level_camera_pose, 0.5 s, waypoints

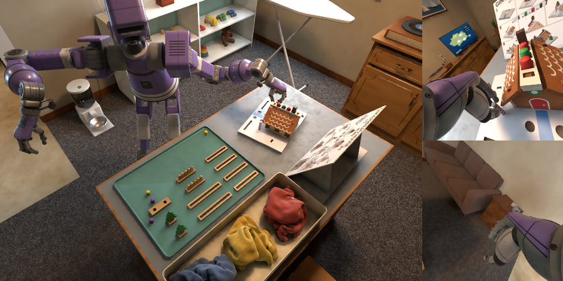R -694 814 675, 0 100 0, -41 0 -91, 34, tips 15 22 125, 24 71 126, 6 71 125, -10 40 66. L 339 919 1063, 7 100 -4, -100 7 4, 11, tips 15 -31 124, 24 -58 126, 6 -58 124, -10 -43 56. Base. Camera 1816, 0 76 65, 100 1 0
R326703419500600500459500409034t500500500i500500500m500500500r500500500 L585730516507600496400507504011t500500500i500500500m500500500r500500500 B500500500

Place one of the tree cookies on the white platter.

R326704419500600500459500409034r500500499 L585730516507600496400507504023t500504500i500491499m500492501r500503509
